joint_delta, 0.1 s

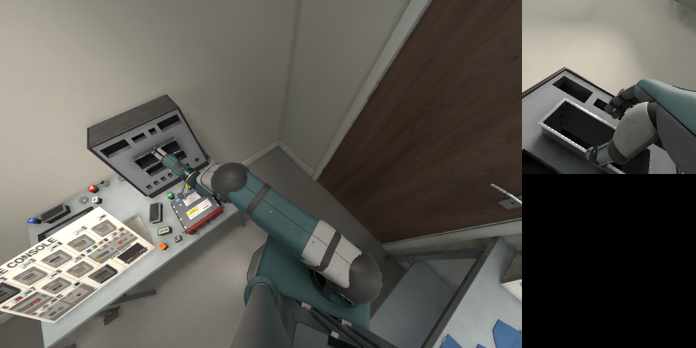R joints -75 72 80 -82 4, 242 744 253, 21 93 -29, 13 27 95, 62, tips 15 8 124, 21 85 125, 4 85 125. Torso joints 707. Base. Head 20 62. Camera 1 195 880, 45 16 -88, 34 -94 0

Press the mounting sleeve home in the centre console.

R502503496502501485t500507500i500493500m500494500 B500500500
